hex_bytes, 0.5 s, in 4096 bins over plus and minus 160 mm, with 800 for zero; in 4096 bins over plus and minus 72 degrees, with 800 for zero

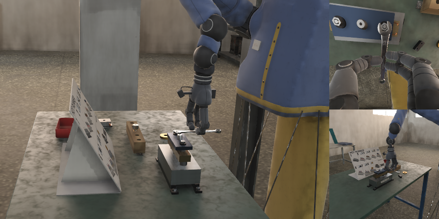R 137 465 1317, -2 100 7, -23 -7 97, 5, tips 0 -16 159, 15 12 161, -15 12 161. Base. Camera 604, 2 29 96, 100 -5 0

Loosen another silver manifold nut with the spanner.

84894B8187FA82C5B5FFF800800800800800800800800800800800800
